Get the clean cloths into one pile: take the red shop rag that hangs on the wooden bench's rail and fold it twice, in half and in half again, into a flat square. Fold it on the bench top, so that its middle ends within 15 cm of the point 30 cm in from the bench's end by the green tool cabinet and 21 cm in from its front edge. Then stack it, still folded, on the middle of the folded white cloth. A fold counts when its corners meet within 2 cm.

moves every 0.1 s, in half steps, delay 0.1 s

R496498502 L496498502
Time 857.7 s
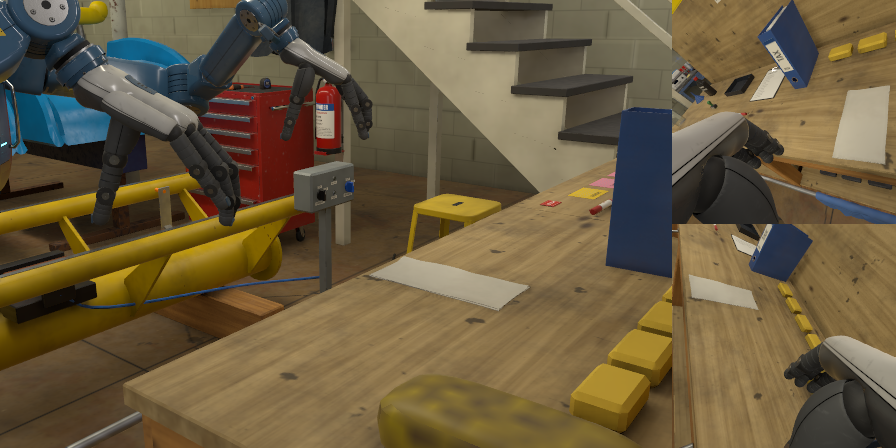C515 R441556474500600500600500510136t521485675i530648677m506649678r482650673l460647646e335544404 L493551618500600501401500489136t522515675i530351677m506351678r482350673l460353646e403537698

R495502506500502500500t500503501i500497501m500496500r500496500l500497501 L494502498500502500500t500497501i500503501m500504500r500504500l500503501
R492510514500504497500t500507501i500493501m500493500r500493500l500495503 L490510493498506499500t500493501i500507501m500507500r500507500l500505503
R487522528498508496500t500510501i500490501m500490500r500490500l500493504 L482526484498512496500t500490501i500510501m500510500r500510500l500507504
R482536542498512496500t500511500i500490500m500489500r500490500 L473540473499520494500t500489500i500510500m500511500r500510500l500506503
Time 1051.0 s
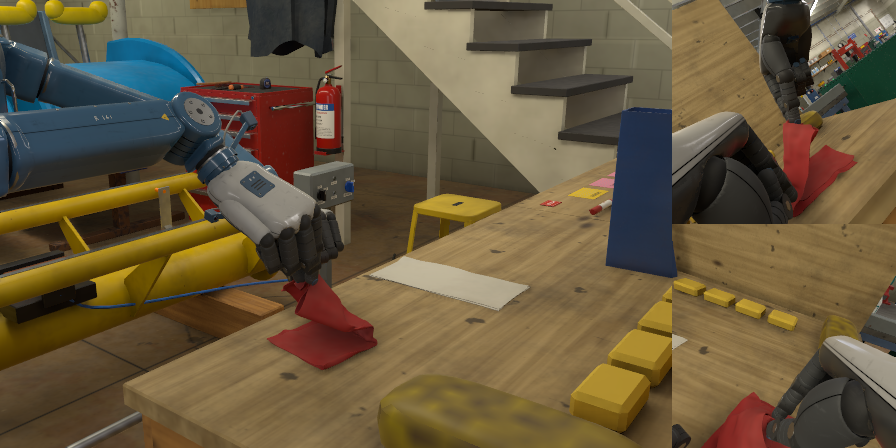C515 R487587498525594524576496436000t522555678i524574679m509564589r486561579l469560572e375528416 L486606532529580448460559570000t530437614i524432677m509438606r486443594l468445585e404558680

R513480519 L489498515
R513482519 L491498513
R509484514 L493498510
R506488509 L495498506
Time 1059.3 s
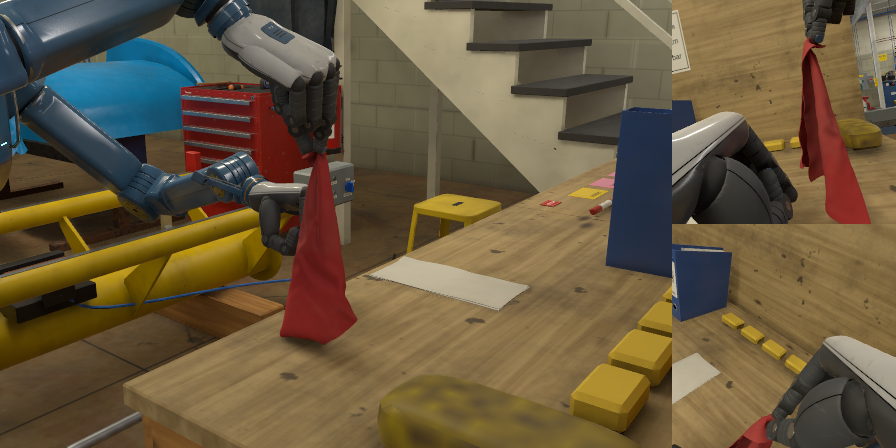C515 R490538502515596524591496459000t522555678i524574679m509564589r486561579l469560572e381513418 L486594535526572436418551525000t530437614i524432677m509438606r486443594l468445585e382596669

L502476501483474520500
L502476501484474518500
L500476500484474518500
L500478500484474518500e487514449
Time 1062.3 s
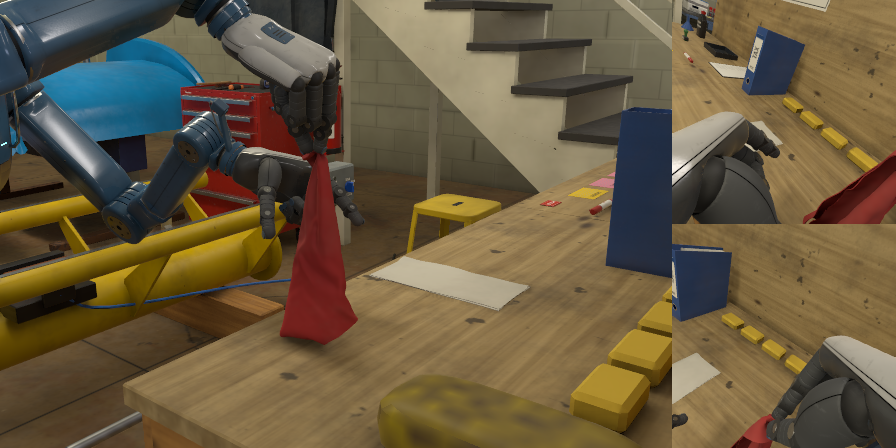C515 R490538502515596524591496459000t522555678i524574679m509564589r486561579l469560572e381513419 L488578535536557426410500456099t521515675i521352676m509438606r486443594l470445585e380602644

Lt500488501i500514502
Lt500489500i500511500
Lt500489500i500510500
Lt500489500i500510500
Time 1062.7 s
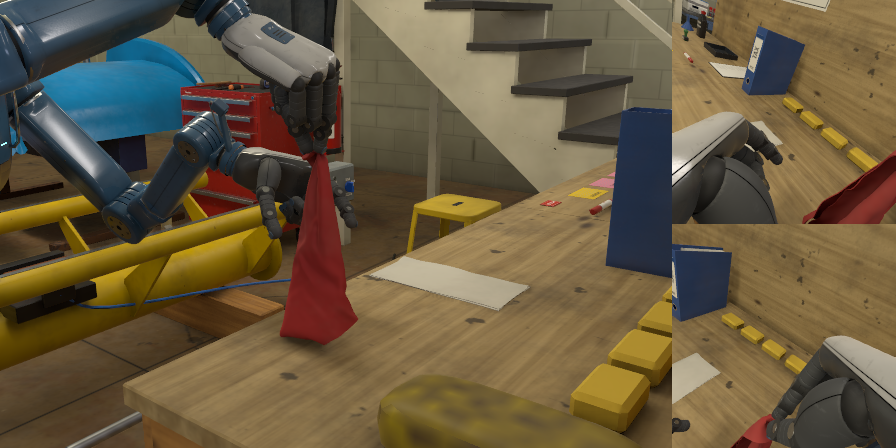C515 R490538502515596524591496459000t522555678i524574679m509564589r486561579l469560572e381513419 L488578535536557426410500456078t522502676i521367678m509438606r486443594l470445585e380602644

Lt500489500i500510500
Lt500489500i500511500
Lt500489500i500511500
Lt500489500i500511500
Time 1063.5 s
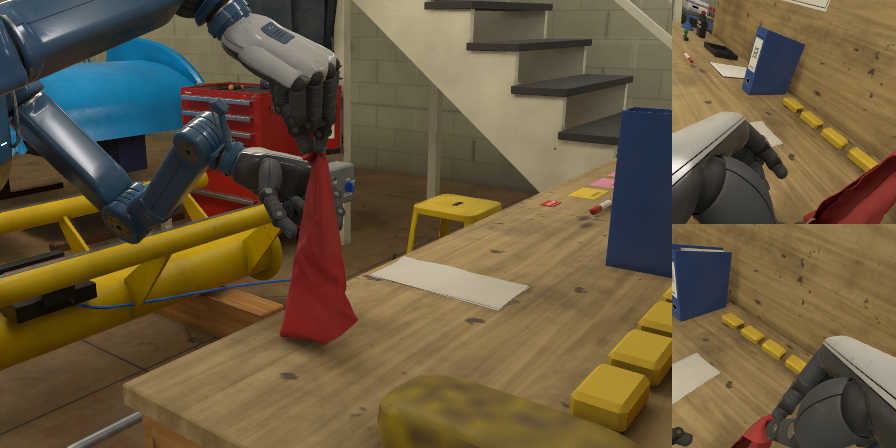C515 R490538502515596524591496459000t522555678i524574679m509564589r486561579l469560572e381513419 L488578535536557426410500456037t522475676i521394678m509438606r486443594l470445585e380602644

Lt500491500i500507500
Lt500490500i500506500
Lt499500500i500503499
Lt500493498i501512497m500500497r500500498l501500498
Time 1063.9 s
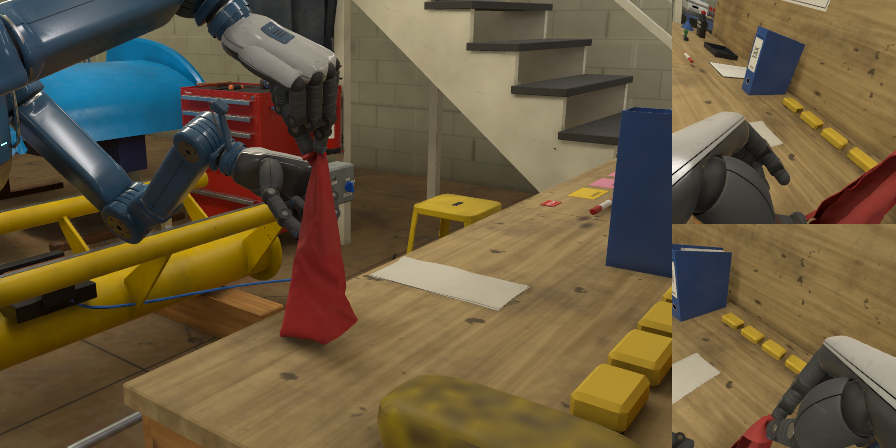C515 R490538502515596524591496459000t522555678i524574679m509564589r486561579l469560572e381513419 L488578535536557426410500456021t522464677i522404678m509439605r486443594l470445585e380602644

Lt500499500i500502500m500499500r501500500l501500500
Lt500497501i499500501m500500501
Lt500499501r500500501l500500501
Lt501493498i501508498m500500499r499500499l500500499
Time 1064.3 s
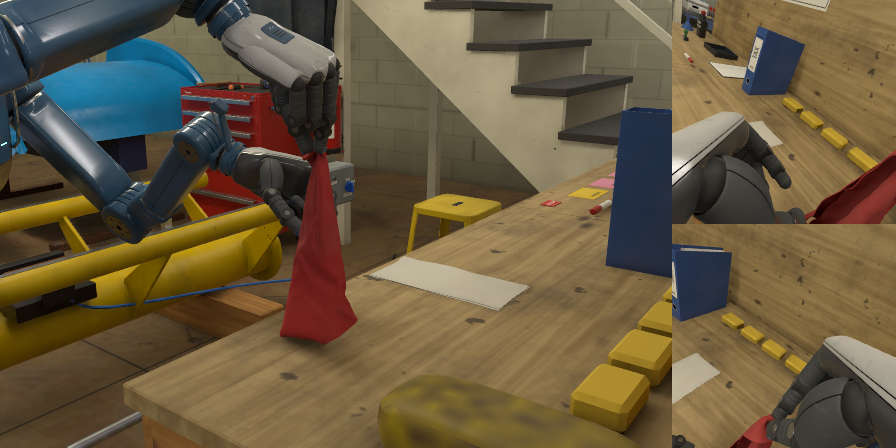C515 R490538502515596524591496459000t522555678i524574679m509564589r486561579l469560572e381513419 L488578535536557426410500456016t521461676i522409678m509438605r486443593l470445584e380602644

Lt500499500i499500500m500499500r499500500l500499500
Li500498500l501500500
Li499495501m500500501r500500501l500500501
hold
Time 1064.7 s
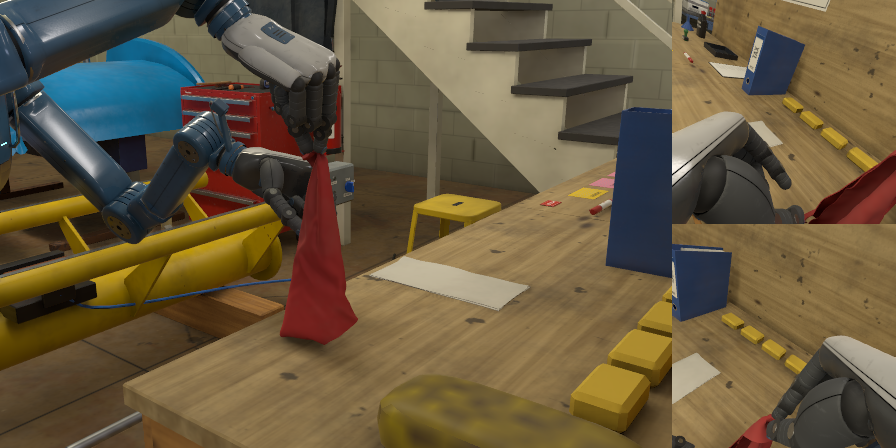C515 R490538502515596524591496459000t522555678i524574679m509564589r486561579l469560572e381513419 L488578535536557426410500456014t522459676i522410678m509438605r486443593l470444584e380602644

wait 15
L498498499
hold
L500500497
hold
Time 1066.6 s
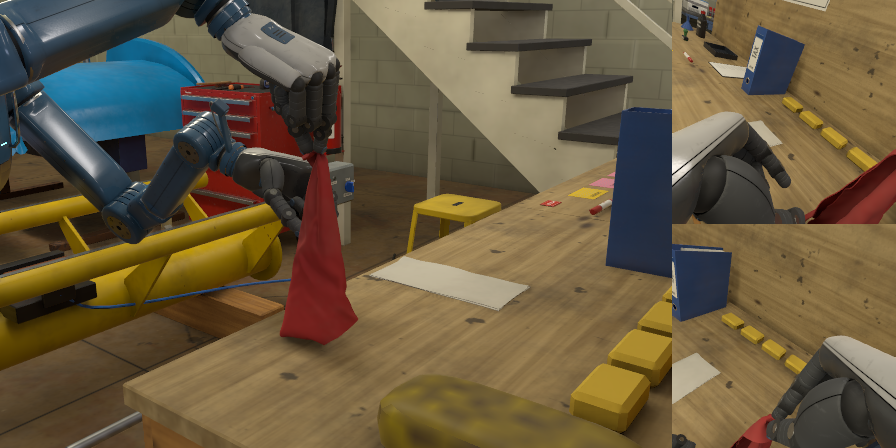C515 R490538502515596524591496459000t522555678i524574679m509564589r486561579l469560572e381513419 L489578534536557426410500456015t522460677i522408678m509438606r486443594l469445585e380602644

L498500499
L498500499
L500500497
L500500497
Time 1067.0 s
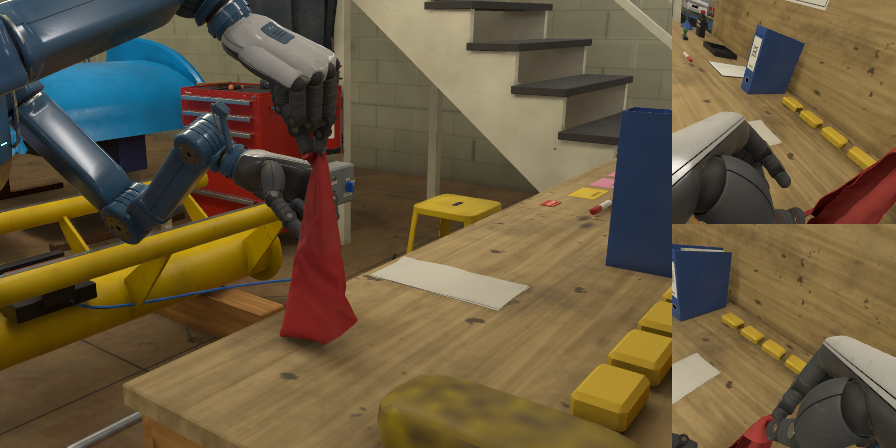C515 R490538502515596524591496459000t522555678i524574679m509564589r486561579l469560572e381513419 L489579534536557426410500456015t522460677i522408678m509438606r486443594l469445585e380602643

L500500497
L498500499
L498500499
L498500499
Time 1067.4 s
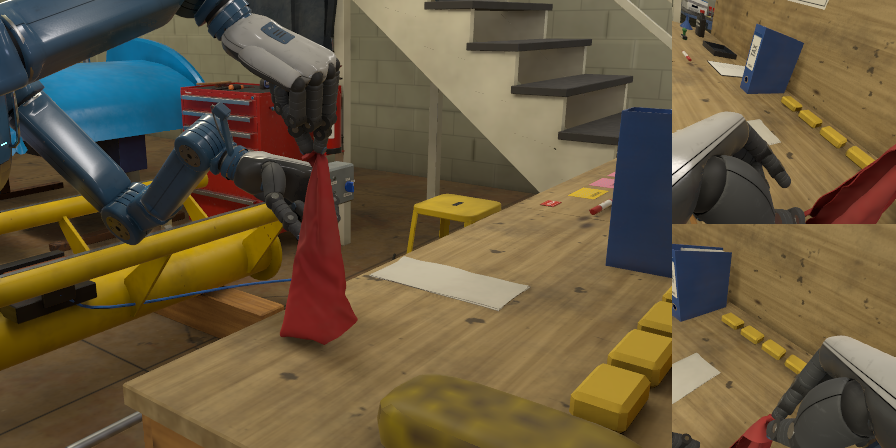C515 R490538502515596524591496459000t522555678i524574679m509564589r486561579l469560572e381513419 L489579533536557426410500456015t522460677i522408678m509438606r486443594l469445585e380602642

L500500497
L501500498
L500500500
L498500499
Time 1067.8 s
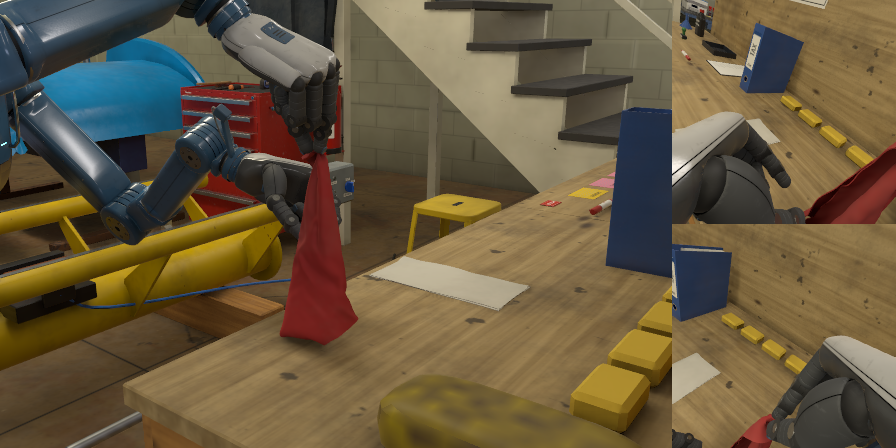C515 R490538502515596524591496459000t522555678i524574679m509564589r486561579l469560572e381513419 L490580532536557426410500456015t522460677i522408678m509438606r486443594l469445585e380602642

L498500499
L500500497
L500500497
L498500499
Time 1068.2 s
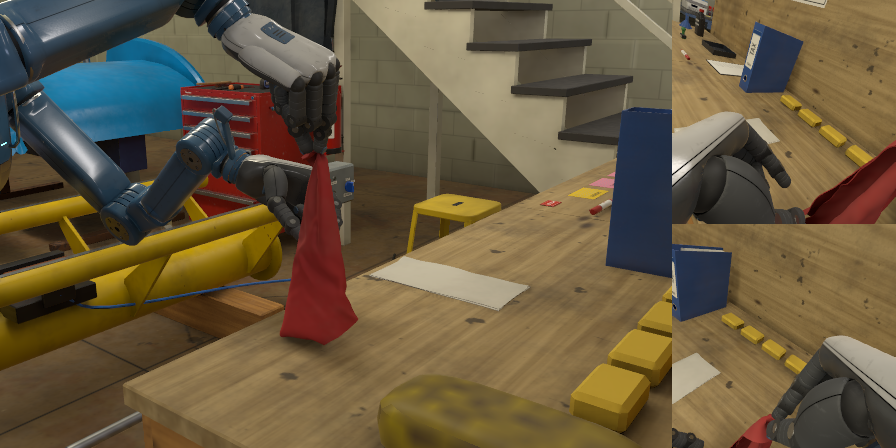C515 R490538502515596524591496459000t522555678i524574679m509564589r486561579l469560572e381513419 L490580531536557426410500456015t522460677i522408678m509438606r486443594l469445585e380602641

L497498500
L497498500
hold
hold
L497498498
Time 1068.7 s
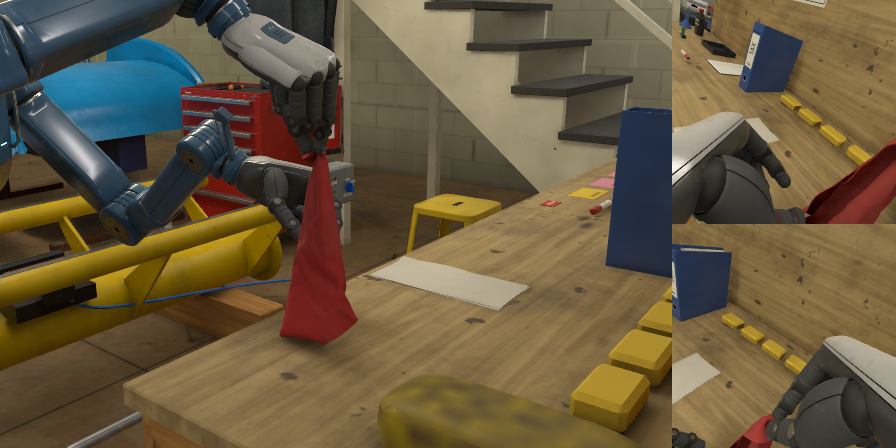C515 R490538502515596524591496459000t522555678i524574679m509564589r486561579l469560572e381513419 L490581531536557426410500456015t522460677i522408678m509438606r486443594l469445585e380602640

L496502495e505494496
L497506490e511490498
L498506486e514488501
L500508483e517486500
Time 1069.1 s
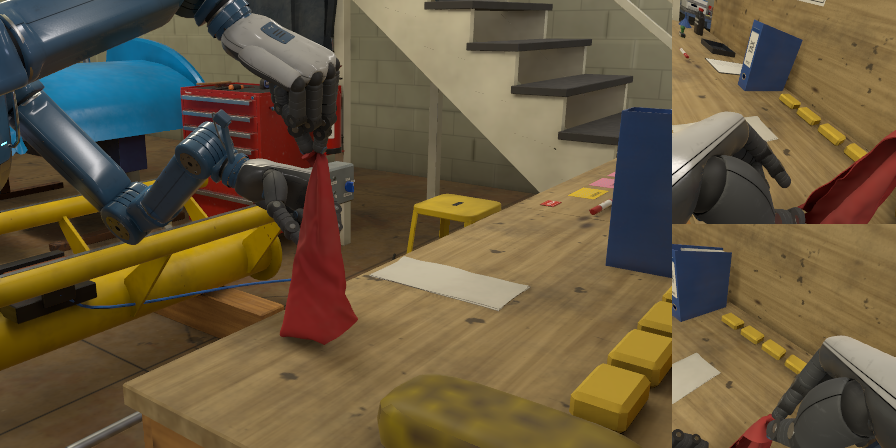C515 R490538502515596524591496459000t522555678i524574679m509564589r486561579l469560572e381513419 L490582529536557426410500456015t522460677i522408678m509438606r486443594l469445585e380601641

L502508484e517482500
L503510485e519482501
L505510486e519482501
L507508487e520482500
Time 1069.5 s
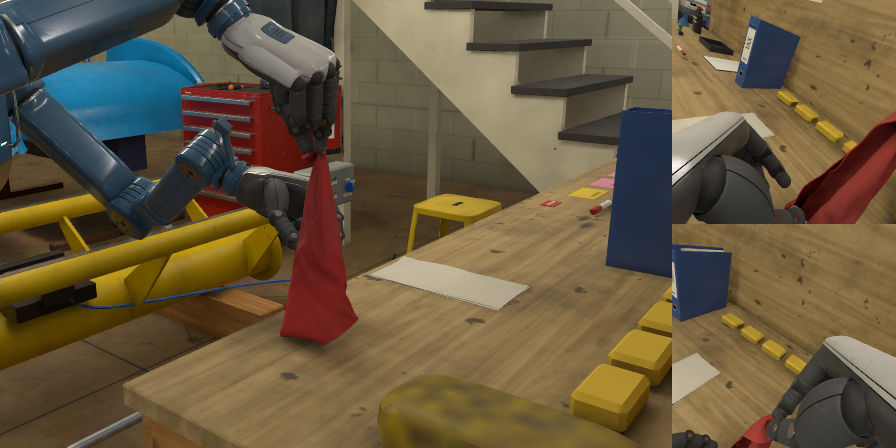C515 R490538502515596524591496459000t522555678i524574679m509564589r486561579l469560572e381513419 L491585524536557426410500456015t522460677i522408678m509438606r486443594l469445585e384598641

L505506489e518482498
L502506494e511488495
L501502496e505494494
hold
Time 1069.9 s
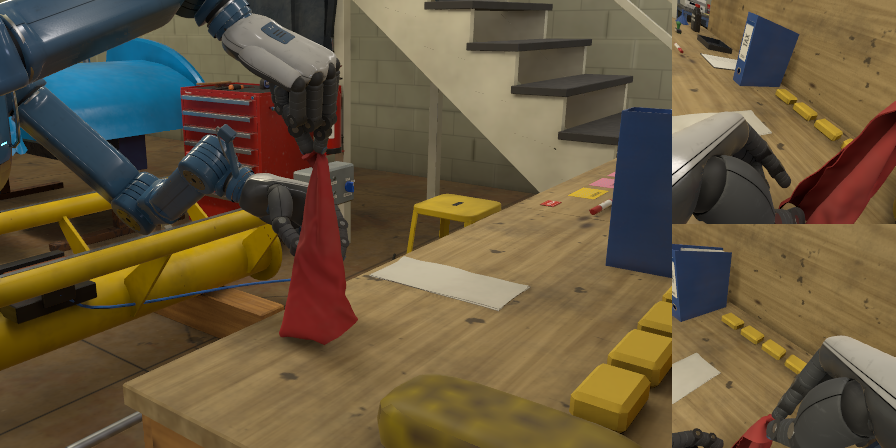C515 R490538502515596524591496459000t522555678i524574679m509564589r486561579l469560572e381513419 L493587522536557426410500456015t522460677i522408678m509438606r486443594l469445585e386596642

hold
hold
hold
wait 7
L495498504t500497500i500501500
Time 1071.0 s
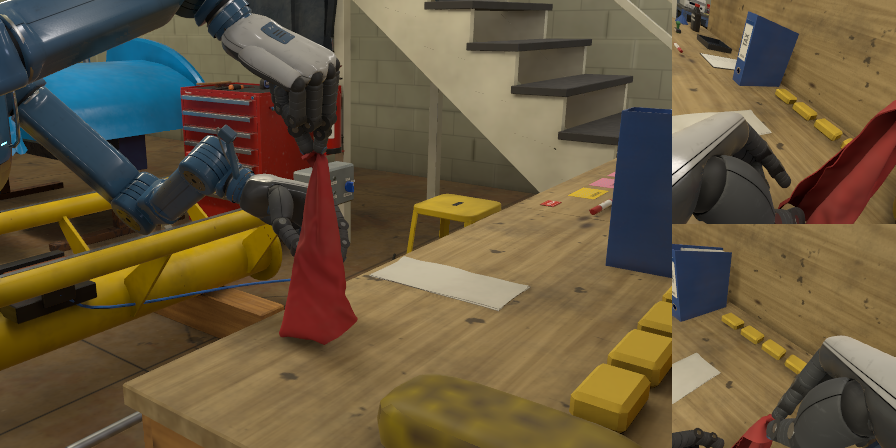C515 R490538502515596524591496459000t522555678i524574679m509564589r486561579l469560572e381513419 L493587522536557426410500456015t522460677i522408678m509438606r486443594l469445585e386596641

Lt500493500i500504500
L495498504i500504500
Lt500494500i500505500
L498496503t500495500i501505500
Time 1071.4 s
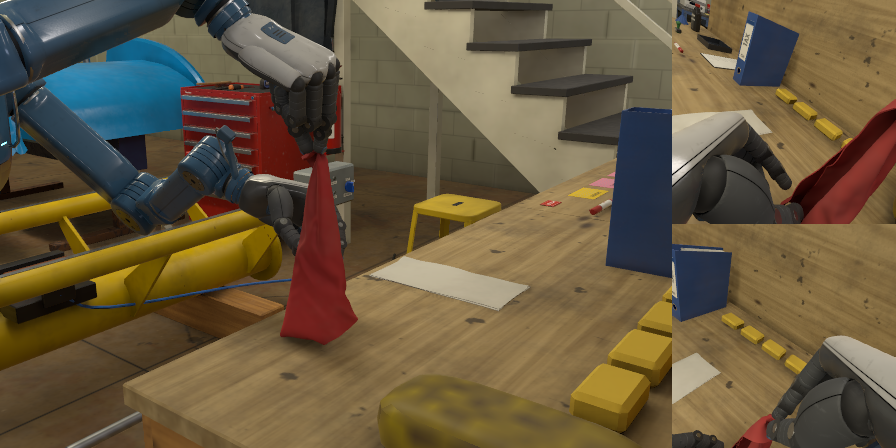C515 R490538502515596524591496459000t522555678i524574679m509564589r486561579l469560572e381513419 L493587522536557426410500456007t522453677i522412678m509438605r486443594l469445585e386596642

Lt500495500i501505500
Lt500495500i501505500
Lt500495500i500505500
Lt499495500i500505500
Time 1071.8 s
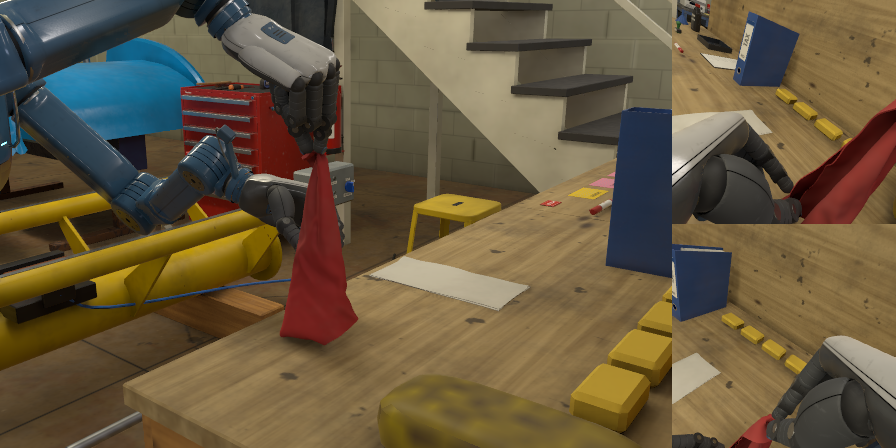C515 R490538502515596524591496459000t522555678i524574679m509564589r486561579l469560572e381513419 L493587522536557426410500456000t522447677i523418678m509438605r486443594l469445585e386596642

Lt499495500i500505500
Lt500495500i501505500
Lt500494500i501505500
Lt500493499i501506499
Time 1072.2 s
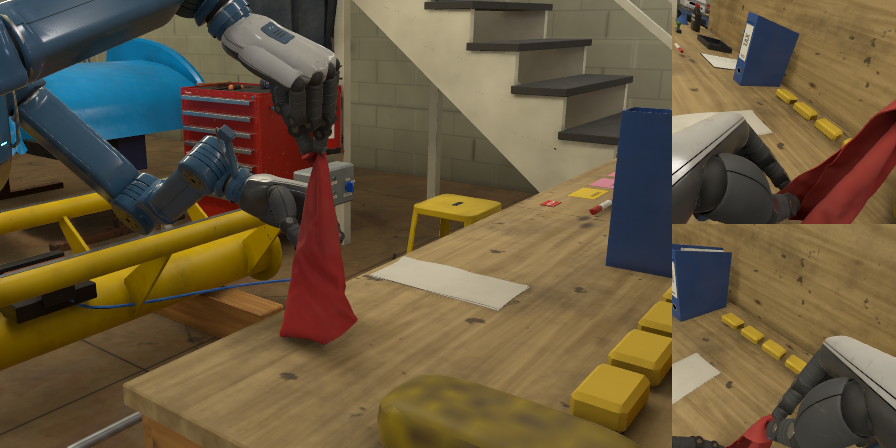C515 R490538502515596524591496459000t522555678i524574679m509564589r486561579l469560572e381513419 L493587522536557426410500456000t521443678i523422679m509438605r486443594l469445585e386596642

Li501508499
Lt501491497r500500499l501500499
Lt501484495i502515495m500500496r500499496l501499497
Lt502476492i503520493m500501495r500500496l501499496
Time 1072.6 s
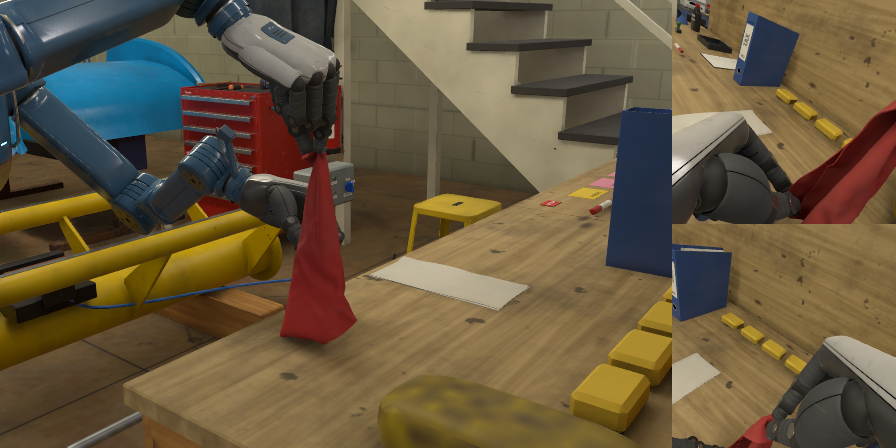C515 R490538502515596524591496459000t522555678i524574679m509564589r486561579l469560572e381513419 L493587522536557426410500456000t521444678i524425679m509438605r486443593l470445585e386596642

Lt502474491i503521492r500500496l501499496
Lm500500495r500500496l501499496
Lm500500495r500500496
Lt503473491r500499496l500499497
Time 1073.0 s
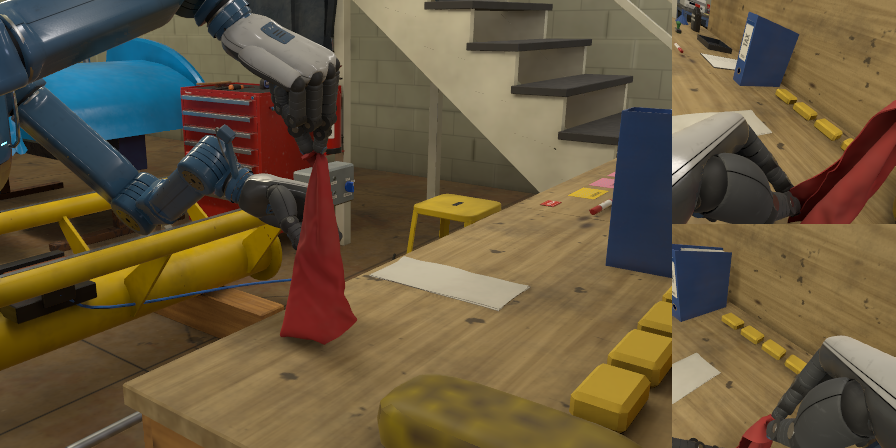C515 R490538502515596524591496459000t522555678i524574679m509564589r486561579l469560572e381513419 L493587522536557426410500456000t520444678i523426679m509439599r486443588l470443579e386596642

Lm500500496r500499496l500499497
Li504522492m500500496r500499496l500499497
Lm500500496r500499496l500499497
Lm500499496r500499497l500499497
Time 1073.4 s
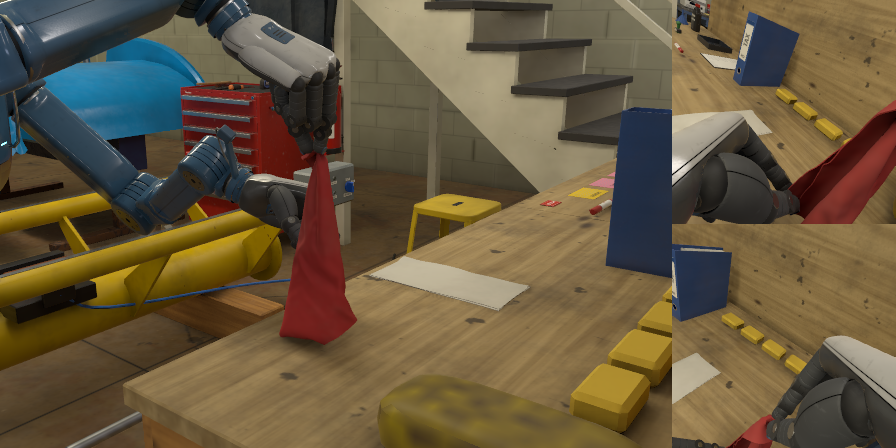C515 R490538502515596524591496459000t522555678i524574679m509564589r486561579l469560572e381513419 L493587522536557426410500456000t521442678i523424679m509439593r486442583l469442575e386596642

Lr500499497l500499497
Lm500498498r499498498
hold
Lm500499499r499498499
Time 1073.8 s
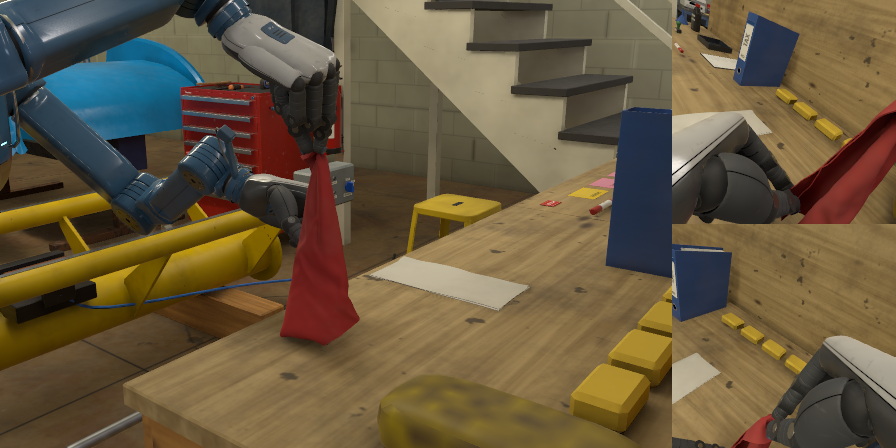C515 R490538502515596524591496459000t522555678i524574679m509564589r486561579l469560572e381513419 L493587522536557426410500456000t521442678i524424679m509437590r486440580l469440572e386596642

hold
hold
hold
hold
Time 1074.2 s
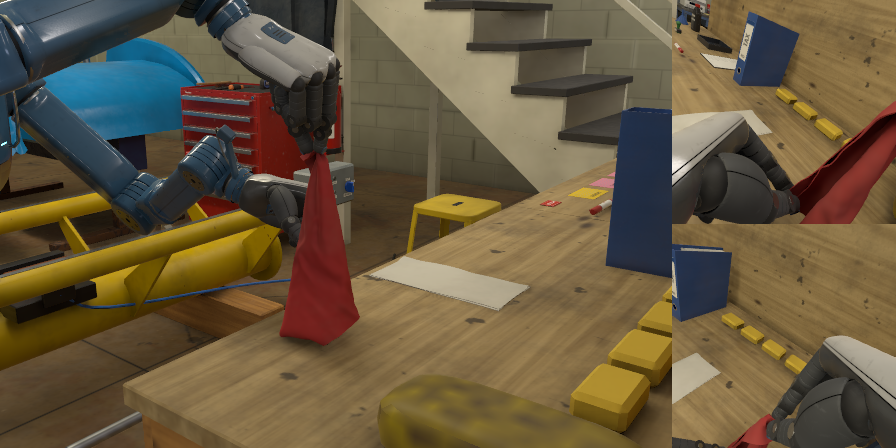C515 R490538502515596524591496459000t522555678i524574679m509564589r486561579l469560572e381513419 L493587522536557426410500456000t521442678i524424679m509436589r485439579l469440572e386596642

hold
hold
hold
hold
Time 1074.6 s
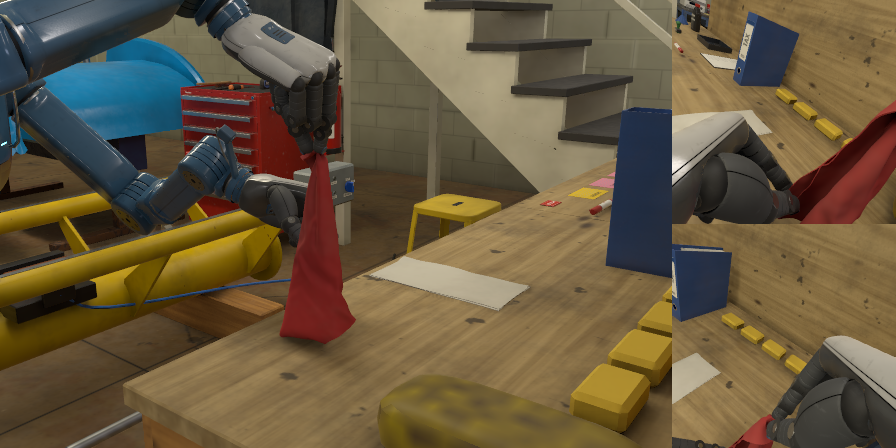C515 R490538502515596524591496459000t522555678i524574679m509564589r486561579l469560572e381513419 L493587522536557426410500456000t520442678i524424679m509436589r485439579l469440572e386596642

hold
hold
hold
hold
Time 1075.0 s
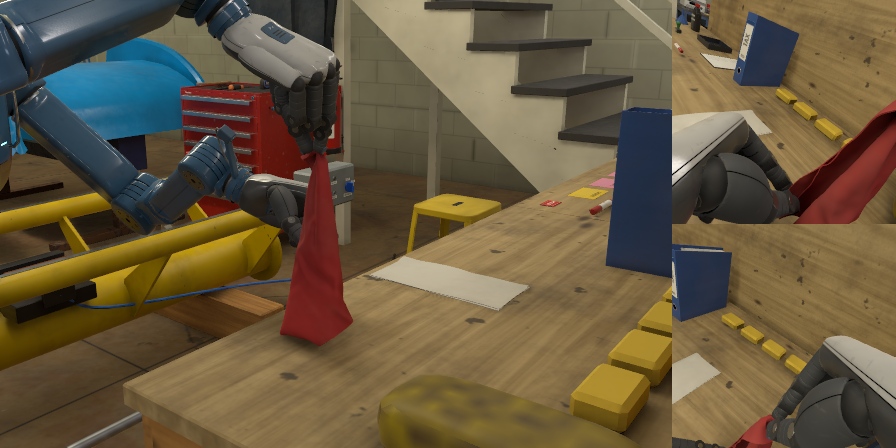C515 R490538502515596524591496459000t522555678i524574679m509564589r486561579l469560572e381513419 L493587522536557426410500456000t520442678i524424679m509436589r485439579l469440572e386596642

hold
hold
hold
hold
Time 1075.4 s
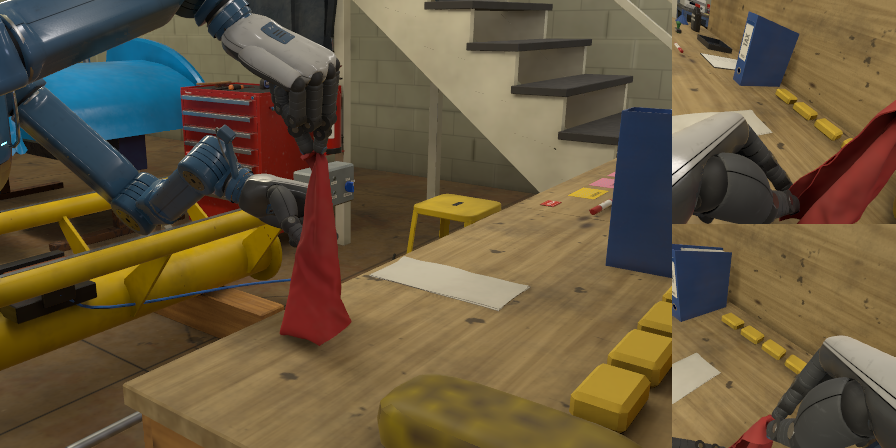C515 R490538502515596524591496459000t522555678i524574679m509564589r486561579l469560572e381513419 L493587522536557426410500456000t520442678i524424679m509436589r485439579l469440572e386596642

hold
hold
hold
hold
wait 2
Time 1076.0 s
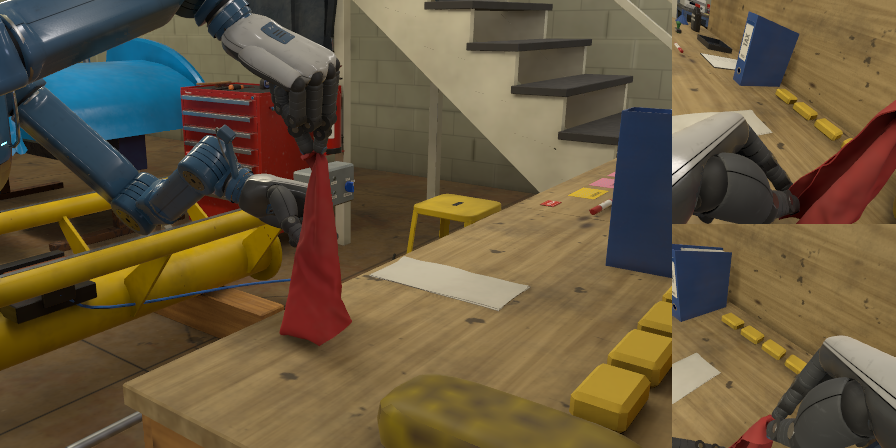C515 R490538502515596524591496459000t522555678i524574679m509564589r486561579l469560572e381513419 L493587522536557426410500456000t520442678i524424679m509436589r485439579l469440572e386596642

hold
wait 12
R493496500498496499500 L499494502503502500500
R486496495498492499500 L500490503506506499500
R484496491498490499500 L502486504507508497500
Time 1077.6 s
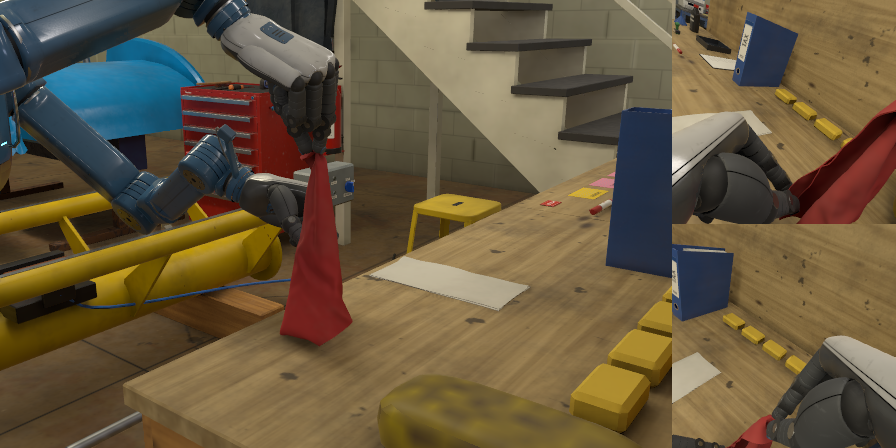C515 R489538502515596524592495461000t522555678i524574679m509564589r486561579l469560572e381513418 L493587522536558427410501457000t520442678i524424679m509436589r485439579l469440572e386596642

R485496489498490499500 L502486504507508497500
R487496488497488498500 L502482504507510497500
R487498488497488498500 L503480502507512497500
R484498488497486498500i502487496 L503480502508512499500
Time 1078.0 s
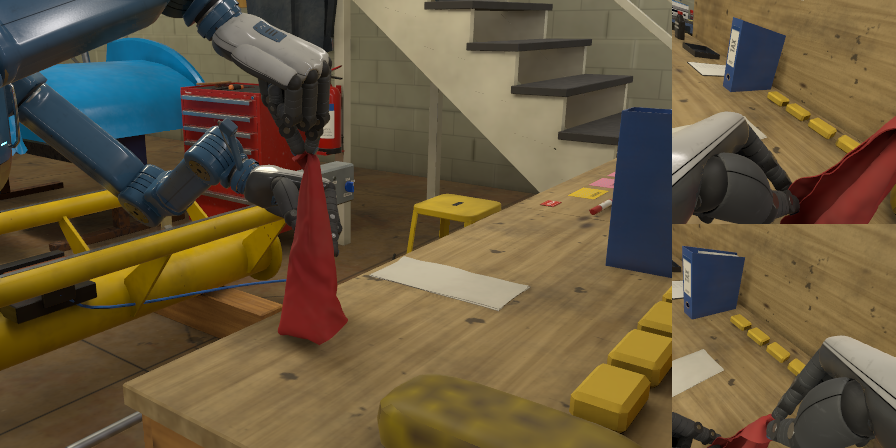C515 R487538499514596523595494469000t522555678i524574679m509564589r486561579l469560572e376513415 L494584523532561427407505463000t520442678i524424679m509436589r485439579l469440572e390592645

R483496486497484498500 L505476504510512497500
R483496486497484498500 L503474502510514497500
R483496486497484498500t500516495i502486495 L503472502511516498500e532458513
R483496486497482498500t500518494i502484494 L503472502512516497500e532456513
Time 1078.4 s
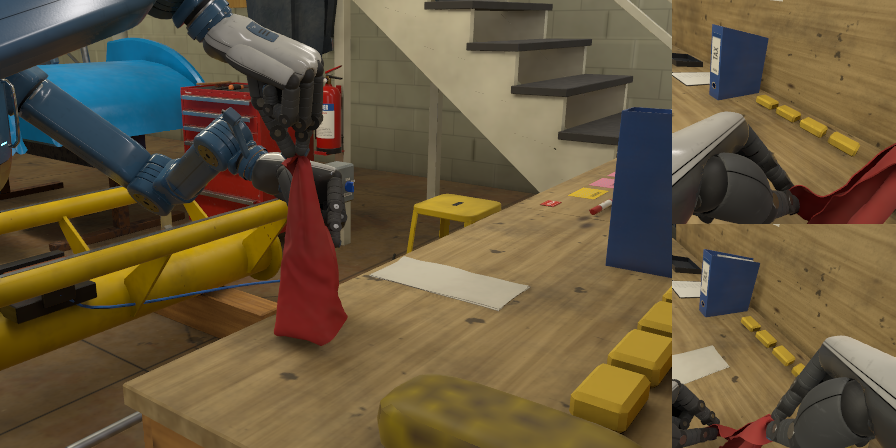C515 R484538495513597521598491481000t522554678i524573678m509564589r486561579l469560572e370513412 L495580523525566429404508473000t520442678i524424679m509436589r485439579l469440572e395586647

R482496484497482498500t501520493i503482493 L506470502512516497500e530456509
R480496483495482496500t501522492i503480492 L504470501512516497500e529456508
R481496482495480496500t501523492i504478492 L504470501512516497500
R480496483497480498500t501524491i504477491 L504470501512516497500
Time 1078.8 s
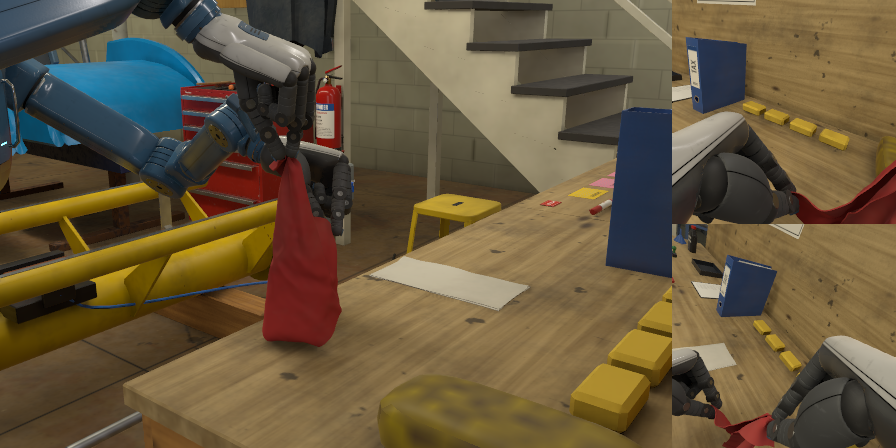C515 R480538491512597519599489495000t522555678i523574679m509564589r486561579l469560572e363513409 L496575523519572434402513486000t520442678i524424679m509436589r485439579l469440572e401577651

R481496482496480499500 L504466501512518497500
R480498483494478498500 L503464500512518497500
R482498484495478496500 L503462500512518497500
R482496484497480498500 L501460498512518497500
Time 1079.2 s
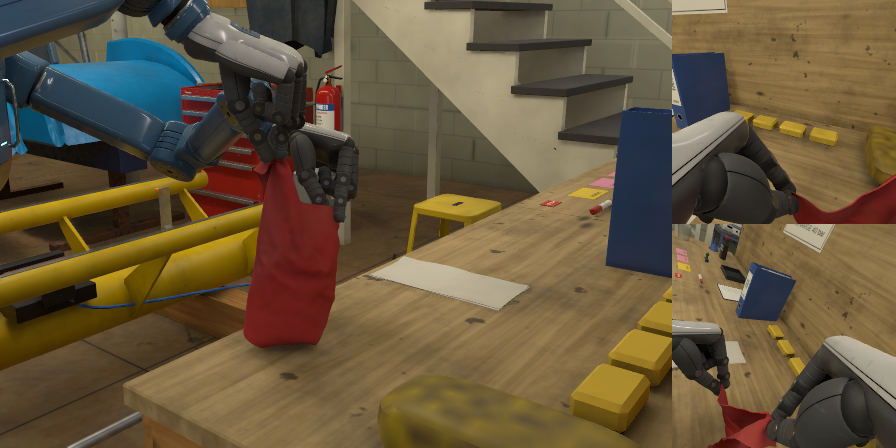C515 R477538487511598517598487512000t522554678i524573678m509564589r486561579l469560572e357513406 L497569522512578439401516500000t520442678i524424679m509436589r485439579l469440572e406567652

R482494484497480498500 L502460497512516497500
R482496487497480498500 L501460496512516497500
R484498488495480496500 L501460496512518497500
R485498487495480496500 L501460498512518497500e521446488
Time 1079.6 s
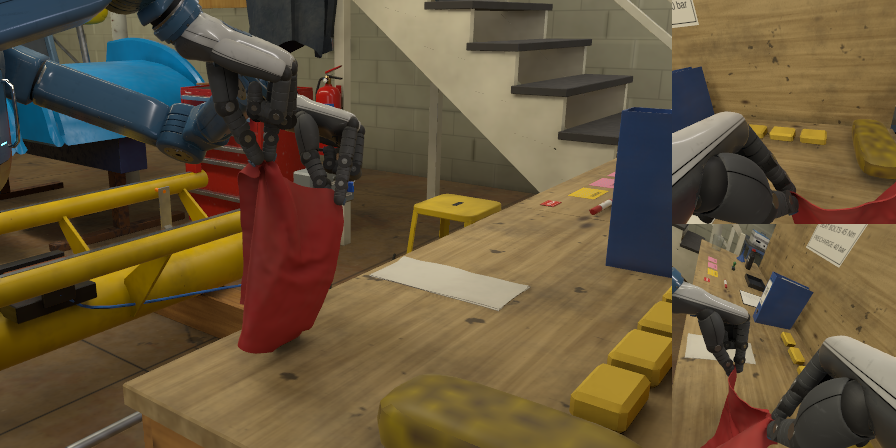C515 R473538483510598515595486527000t522555678i524573678m509564589r486561579l469560572e351513404 L497561521507584446403517515000t519442678i524424679m509436589r485439579l469440572e411557651

R485496489497480498500 L500460497512516497500t504476492e519446487
R487496491496480499500 L498460496512514497500
R487496491496482499500 L499460494512516497500
R487498493497482498500 L499460494511516495500
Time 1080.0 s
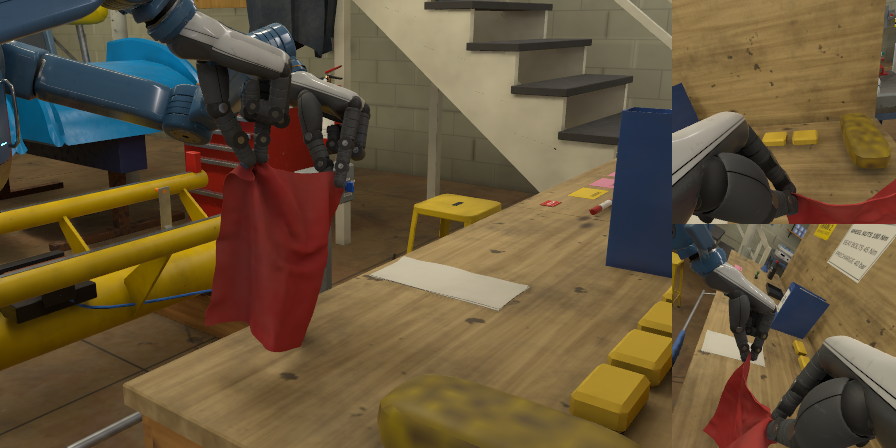C515 R471538480510599513590485542000t521555678i524573678m509564589r486561579l469560572e348513403 L498553521502589454406517528000t519442678i524424679m509436589r485439579l469440572e415546650

R489498495497482498500 L499462494510514497500
R491496496497484498500 L498464496510512497500
R492496497497486498500 L498466496510512497500
R491496499496486499500t502521493i504481493 L496468495510512497500e508456479
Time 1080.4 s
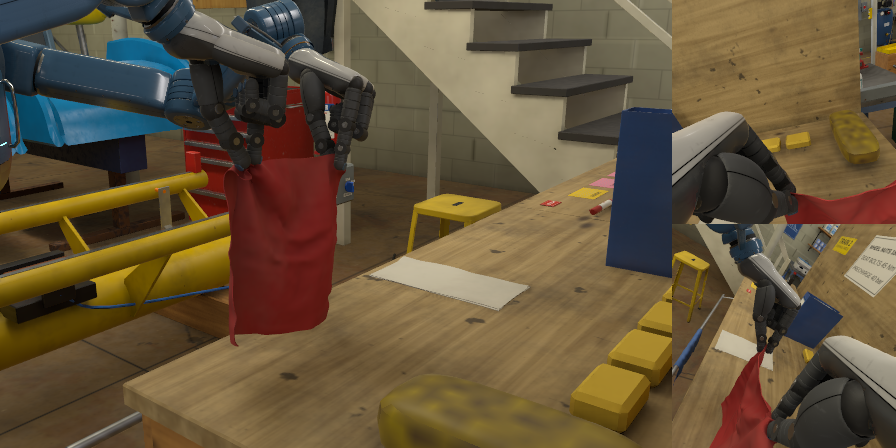C515 R469538478511599511583485553000t521555678i524573678m509564589r486561579l469560572e347513403 L498546519500592461410516540000t518442678i524424679m509436589r485439579l469440572e417537646

R493496500496486499500t501515495i502487495 L496468495510512497500e508448481
R494496498498488499500t501513496i501489496 L497472498507510497500e507452487
R496496499498490499500t500514496i500488496 L497474498507508497500e504456488
R494496501498490499500 L498478499504506498500e504462488
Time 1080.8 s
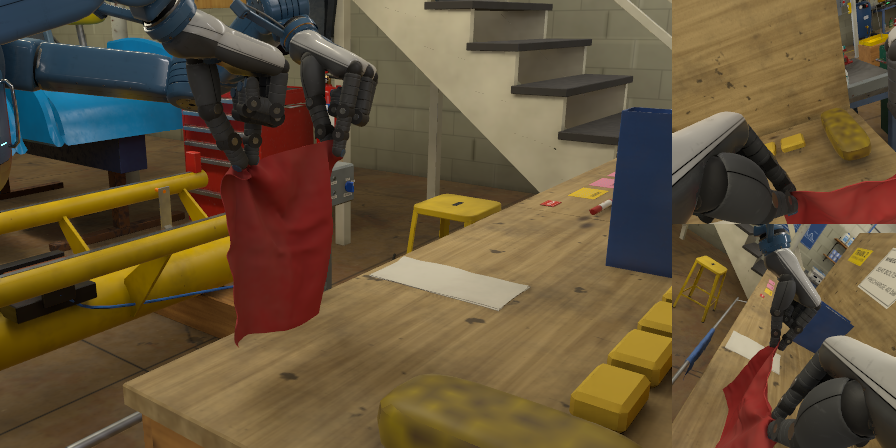C515 R468538477511599510577485562000t521555677i524574679m509564589r486561579l469560572e347513403 L497541518498595468414515548000t518442678i524424679m509436589r485439579l469440572e419527644

R496498502498492499500t502513496 L497480500504506498500e503470485
R496498502t502514496 L498488503503504500500e502480487
R498496503499498502500t502513496
Rt501513496
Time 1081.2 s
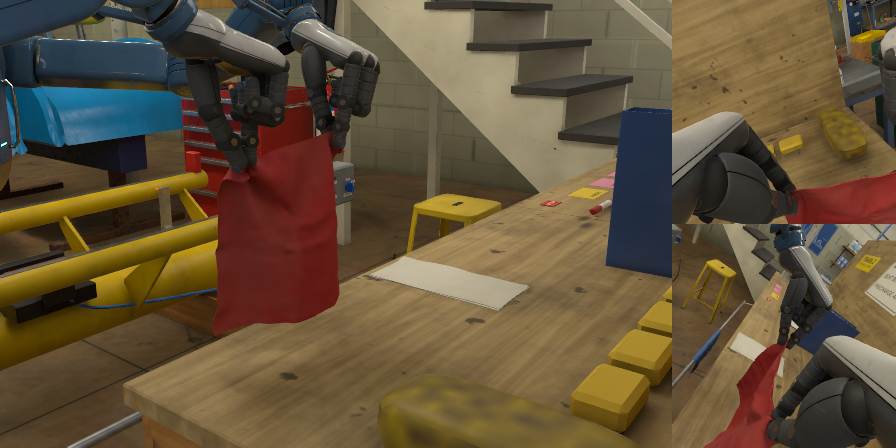C515 R468538477511599510574485565000t521555678i524574679m509564589r486561579l469560572e347513403 L498538518498596471416514552000t518442678i524424679m509436589r485439579l469440572e420520643

hold
hold
hold
hold
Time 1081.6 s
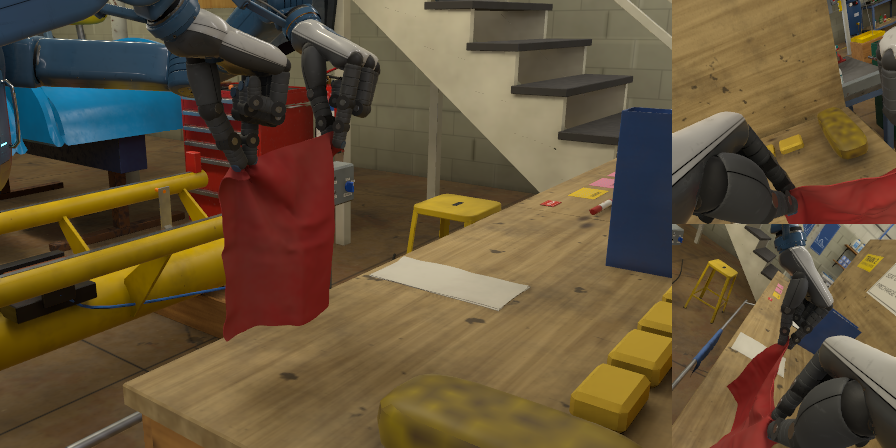C515 R468538477510599509574486566000t521555678i524573679m509564589r486561579l469560572e348513403 L498538518498596471416514552000t518442678i524424679m509436589r485439579l469440572e420520644

hold
hold
hold
hold
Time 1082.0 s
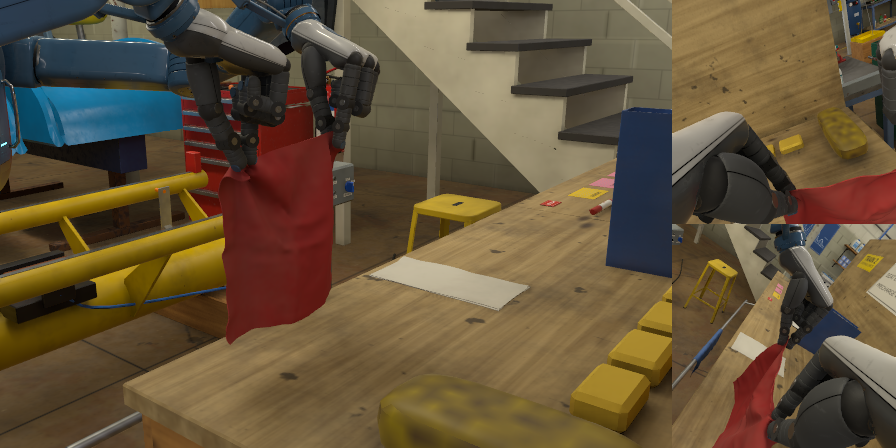C515 R468538477510599509574486566000t521555678i524573679m509564589r486561579l469560572e348513403 L498538518498596471416514552000t518442678i524424679m509436589r485439579l469440572e420520644

hold
hold
hold
hold
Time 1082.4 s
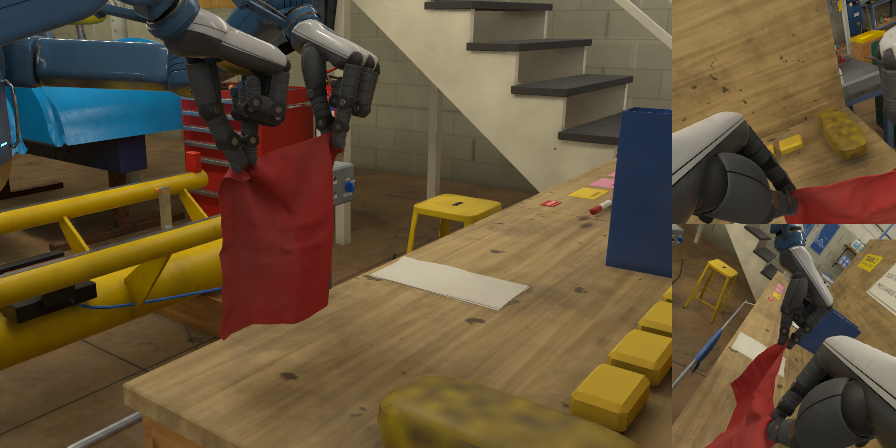C515 R468538477510599509574486566000t521555678i524573679m509564589r486561579l469560572e348513403 L498538518498596471416514552000t518442678i524424679m509436589r485439579l469440572e420520644

hold
hold
hold
hold
